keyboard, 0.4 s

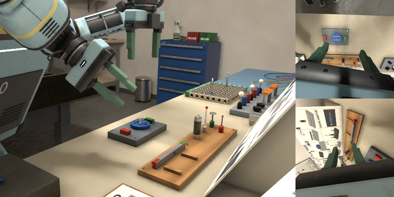R -46 152 589, 77 62 -14, -61 79 11, 37. L -9 87 804, 0 100 0, 72 0 70, 85. Camera 310, 1 26 96, 100 -4 0

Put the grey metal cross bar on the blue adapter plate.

L> d28 f21 s33 e14 x12
